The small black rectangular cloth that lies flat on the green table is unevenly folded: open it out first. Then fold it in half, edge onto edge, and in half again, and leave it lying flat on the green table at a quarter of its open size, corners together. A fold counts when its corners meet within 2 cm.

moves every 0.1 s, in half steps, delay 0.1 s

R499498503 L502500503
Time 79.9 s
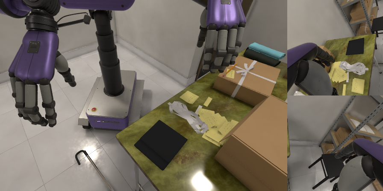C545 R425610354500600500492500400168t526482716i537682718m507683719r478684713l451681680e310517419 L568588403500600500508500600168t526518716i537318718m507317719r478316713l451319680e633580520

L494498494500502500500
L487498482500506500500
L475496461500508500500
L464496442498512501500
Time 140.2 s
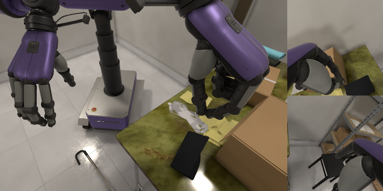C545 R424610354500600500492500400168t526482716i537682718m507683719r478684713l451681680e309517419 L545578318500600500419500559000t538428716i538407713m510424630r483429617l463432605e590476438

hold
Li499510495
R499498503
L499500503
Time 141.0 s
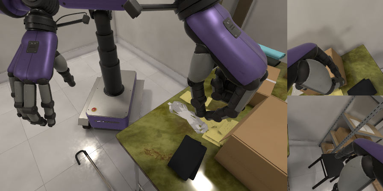C545 R424610354500600500492500400168t526482716i537682718m507683719r478684713l451681680e309517419 L544581317502600502423500564000t538428717i537407713m510424630r483429617l463432605e590476437

L496538486506532490500
L496538486504532491500
L496538486505532492500
L497540488505534492500
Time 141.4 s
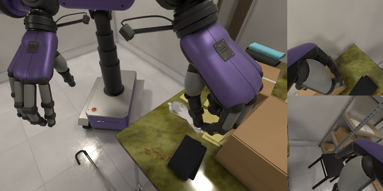C545 R424610354500600500492500400168t526482716i537682718m507683719r478684713l451681680e309517419 L544589314511599507441501581000t538428717i537407713m510424630r483429617l463432605e588479434

L499542487504534491500
L502546487502532492500
L505558485501524495500e486544469
L509572483500516496500e485558462
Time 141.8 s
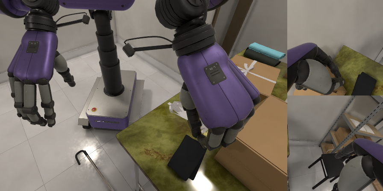C545 R424610354500600500492500400168t526482716i537682718m507683719r478684713l451681680e309517419 L545599310521597509462499593000t538428717i537407713m510424630r483429617l463432605e588483432

L514586485496510498500e481560460
L516590484495506499500e477558460
L515592486496504500500e478562462
L515590486497504499500e474566460
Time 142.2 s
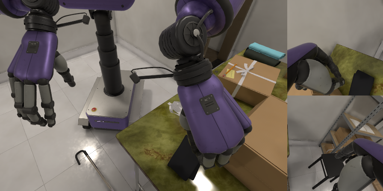C545 R424610354500600500492500400168t526482716i537682718m507683719r478684713l451681680e309517419 L548618306524597510469498595000t539428717i537407713m510424630r483429617l463432605e586491427

L513588490e474562464
L509578492e463544464
L503556498e461526469
L501530502e466520474
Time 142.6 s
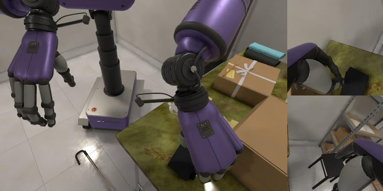C545 R424610354500600500492500400168t526482716i537682718m507683719r478684713l451681680e309517419 L550637304525596510470497595000t538428717i537407713m510424630r483429617l463432605e582500422

L499514503e469514479
L500512504496500500500e472516480
Le474518480
L501506502
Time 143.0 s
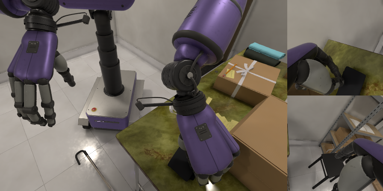C545 R424610354500600500492500400168t526482716i537682718m507683719r478684713l451681680e309517419 L550640303524597508470500595000t538427716i537407713m510424630r483429617l463432605e580499420

L502508503
Lt501492497
hold
L496504509
L487506517500500500500
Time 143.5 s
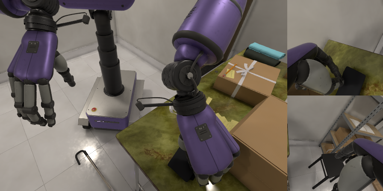C545 R424610354500600500492500400168t526482716i537682718m507683719r478684713l451681680e309517419 L550640303524597508470500595000t538427716i537407713m510424630r483429617l463432605e579499420

L476506526499500503500
L463504536498500504500
L456506540499500505500
L453506542500500504500
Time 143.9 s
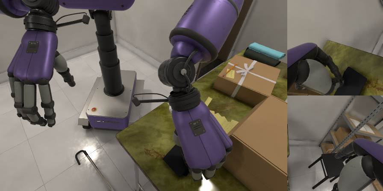C545 R424610354500600500492500400168t526482716i537682718m507683719r478684713l451681680e309517419 L545640307522597506470501595000t538427716i537407713m510424630r483429617l463432605e580498421

L453506542501500506500
L454506544501500506500
L456504544501500506500
L454504544501500506500
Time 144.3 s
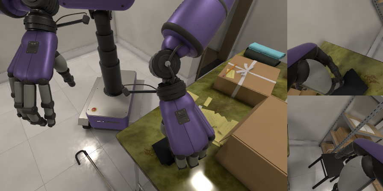C545 R424610354500600500492500400168t526482716i537682718m507683719r478684713l451681680e309517419 L535640315518598504471502596000t538427716i537407713m510424630r483429617l463432605e581496422

L458504539503500505500
L467504531503500505500
L480492521503498505500
L493468511503496505500
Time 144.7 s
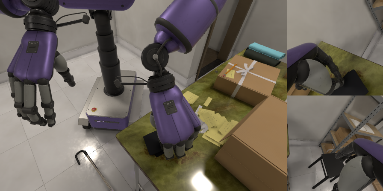C545 R424610354500600500492500400168t526482716i537682718m507683719r478684713l451681680e309517419 L525640322514599502471502596000t538427716i537407713m510424630r483429617l463432605e581495422

L500446507501490506500
L499438514501484509500
L495448524498476508500
L495458526498472508500
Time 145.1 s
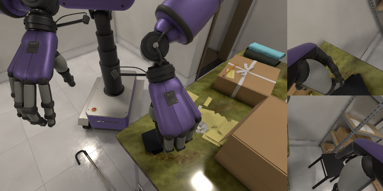C545 R424610354500600500492500400168t526482716i537682718m507683719r478684713l451681680e309516419 L524632325509600502464501593000t538428716i537407713m510424630r483429617l463432605e584491426

L493464532500470507500
L491462533500468507500e480502486
L490466531500472504500
L494474522501480502500
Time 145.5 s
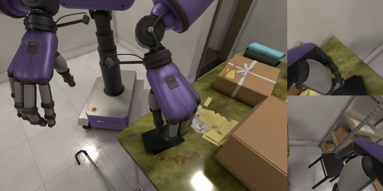C545 R424610354500600500492500400168t526482716i537682718m507683719r478684713l451681680e309517419 L522623331502600499444501583000t538428716i537407713m510424630r483429617l463432605e586487428

L496486514503488501500
L500494507504494500500
hold
hold
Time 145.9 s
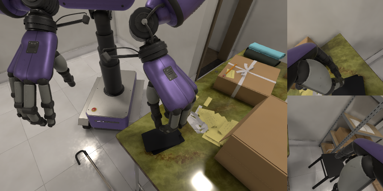C545 R424610354500600500492500400168t526482716i537682718m507683719r478684713l451681680e309517419 L521620334500600499435501576000t538428716i537407713m510424630r483429617l463432605e585486428

hold
L501504506500506500500
L502512511500514500500
L503522517500522500500
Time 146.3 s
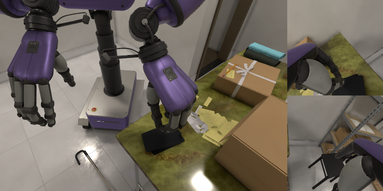C545 R424610354500600500492500400168t526482716i537682718m507683719r478684713l451681680e309517419 L521620334500600500436500577000t538428716i537407713m510424630r483429617l463432605e585486428

L503526521498528501500
L503528524498530501500
L503528521499528503500
L502536515499518503500
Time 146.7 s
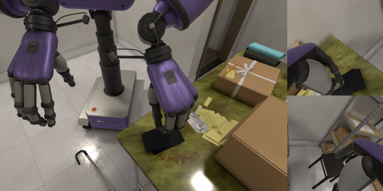C545 R424610354500600500492500400168t526482716i537682718m507683719r478684713l451681680e309517419 L521626337501600500453501588000t538428716i537407713m510424630r483429617l463432605e591488432

L503544510
L501544506
L499536503
L503520494500500500500
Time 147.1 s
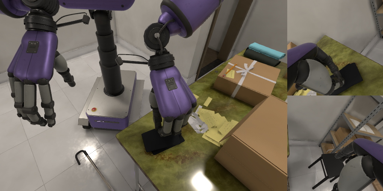C545 R424610354500600500492500400168t526482716i537682718m507683719r478684713l451681680e309517419 L521635339500600500460500592000t538428716i537407713m510424630r483429617l463432605e594493432

L509506483
L514500476
L514498473
L513498471
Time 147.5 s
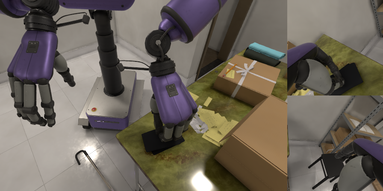C545 R424610354500600500492500400168t526482716i537682718m507683719r478684713l451681680e309517419 L523638336500600501460499592000t538428716i537407713m510424630r483429617l463432605e592495430

L513498471
L512498477
L510494482
L507478491
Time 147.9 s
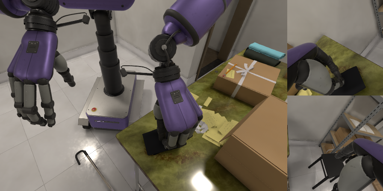C545 R424610354500600500492500400168t526482716i537682718m507683719r478684713l451681680e309517419 L526638329500600501461499592000t538428716i537407713m510424630r483429617l463432605e591495429

L503458498
L502442496
L506440490e492488498
L509442481e490492494
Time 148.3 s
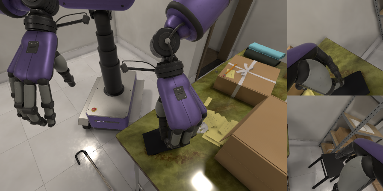C545 R424610354500600500492500400168t526482716i537682718m507683719r478684713l451681680e309517419 L527631327500600500460500592000t538428716i537407713m510424630r483429617l463432605e593492432

L511448475
L508458479
L506470487
L504486495
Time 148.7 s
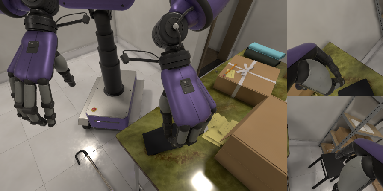C545 R424610354500600500492500400168t526482716i537682718m507683719r478684713l451681680e309516419 L529620322500600501460499592000t538428716i537407713m510424630r483429617l463432605e594488434

hold
hold
hold
L499498503498508501500
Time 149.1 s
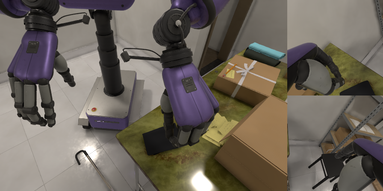C545 R424610354500600500492500400168t526482716i537682718m507683719r478684713l451681680e309516419 L529618321500600501460500592000t538428716i537407713m510424630r483429617l463432605e593487434

L499500503498518501500
L499502503500526500500
L497502502500534500500
L494502501498536501500
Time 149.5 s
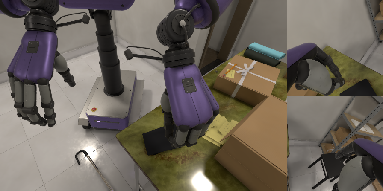C545 R424610354500600500492500400168t526482716i537682718m507683719r478684713l451681680e309516419 L529619321501600500472500596000t538428716i537407713m510424630r483429617l463432605e596488436

L494502501498536501500
L497502502499536503500
L497502502498536504500
L497502502498536504500
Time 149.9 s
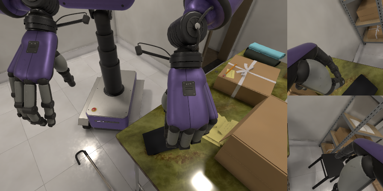C545 R424610354500600500492500400168t526482716i537682718m507683719r478684713l451681680e309516419 L527620321501600501500499600000t538428716i537407713m510424630r483429617l463432605e600489439

L495504503498536504500
L494502501498536504500e496524486
L495504503499536503500
L497502502498534501500
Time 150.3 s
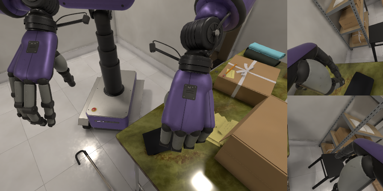C545 R424610354500600500492500400168t526482716i537682718m507683719r478684713l451681680e309516419 L526622321501600501528499596000t538428716i537407713m510424630r483429617l463432605e603491442

L496500500498532504500
L496500500498532504500
L497504502498534504500
L497506502499534503500e500570477
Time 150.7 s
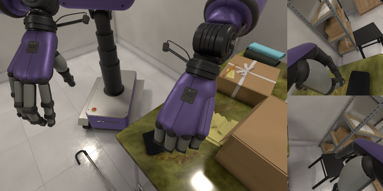C545 R424610354500600500492500400168t526482716i537682718m507683719r478684713l451681680e309516419 L524622321501600501553499585000t538428716i537407713m510424630r483429617l463432605e606497442

L497504502499534503500e487552470
L492502502499536503500e477540465
L492502502499536503500e467526459
L494506501501534502500e456516454
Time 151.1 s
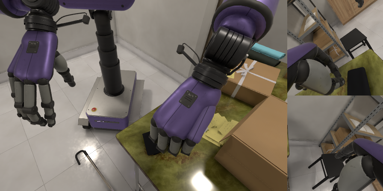C545 R424610354500600500492500400168t526482716i537682718m507683719r478684713l451681680e309517419 L523624321501600500574499567000t538428716i537407713m510424630r483429617l463432605e607505440

L493504500501534502500e449512449
L494504501501534502500e438504441
L494504501501534502500e433502442
L496500500500528500500e439506448
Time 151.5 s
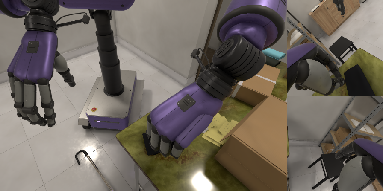C545 R424610354500600500492500400168t526482716i537682718m507683719r478684713l451681680e309517419 L522625320500600500590500544000t538428716i537407713m510424630r483429617l463432605e601504434

L497500502502520499500e445510454
L498500504502510499500
hold
hold
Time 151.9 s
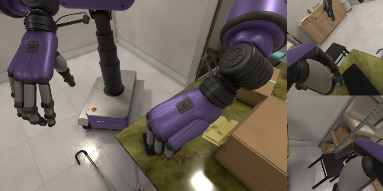C545 R424610354500600500492500400168t526482716i537682718m507683719r478684713l451681680e309517419 L521626320499600500596501528000t538428716i537407713m510424630r483429617l463432605e595503429

hold
hold
hold
L502498503
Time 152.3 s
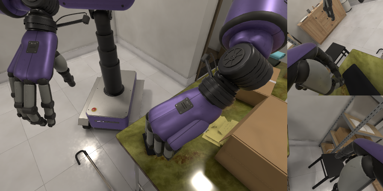C545 R424610354500600500492500400168t526482716i537682718m507683719r478684713l451681680e309516419 L521626320500600500596500529000t538428716i537407713m510424630r483429617l463432605e594503429

L502498503
L502498503
L502498503
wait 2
Lt499513501i499497502
Lt499514502
